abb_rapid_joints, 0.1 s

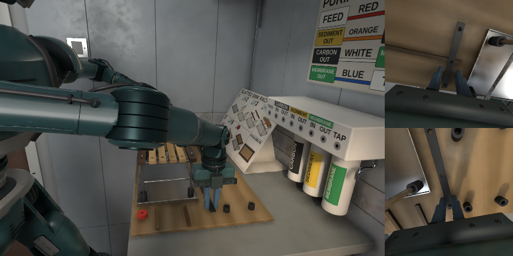R joints 84 -2 -113 56 -82 67 143, 520 30 21, 0 1 -100, 100 9 0, 15. L joints 53 84 -75 112 80 -70 33, 351 408 43, 1 -4 -100, 8 -100 4, 30. Torso joints 403. Base. Camera 398 -526 432, 11 95 -31, 99 -10 3
T_ROB_R: MoveAbsJ [84.2,-2.2,-113.0,56.4,-81.8,67.5,142.9], vmax, fine, tool0;
T_ROB_R: g_MoveTo 14.8;
T_ROB_L: MoveAbsJ [52.8,84.3,-74.9,111.7,80.1,-69.7,33.0], vmax, fine, tool0;
T_ROB_L: g_MoveTo 29.8;
Set_torso [403.4];
Set_base [0.0,0.0,0.0];

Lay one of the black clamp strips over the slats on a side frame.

T_ROB_R: g_MoveTo 0.0;
T_ROB_L: MoveAbsJ [52.3,83.8,-75.2,111.5,79.5,-69.1,33.3], vmax, fine, tool0;
Set_base [-0.2,0.1,0.0];
